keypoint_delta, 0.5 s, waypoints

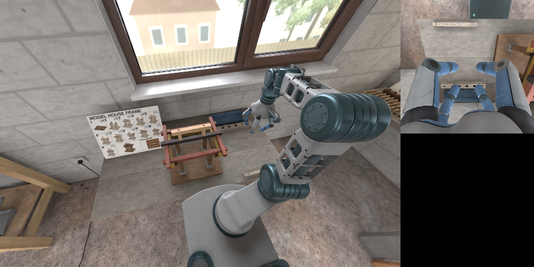R 287 525 469, 0 100 -1, -86 0 52, 60, tips 0 -40 157, 40 0 157, 0 39 157, -39 0 157. Base. Head -14 52. Camera 828, 0 78 62, 100 0 0

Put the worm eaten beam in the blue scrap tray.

R572619457505500498497501503t500500500i500500500m500500500r500500500 B500500500 E500500
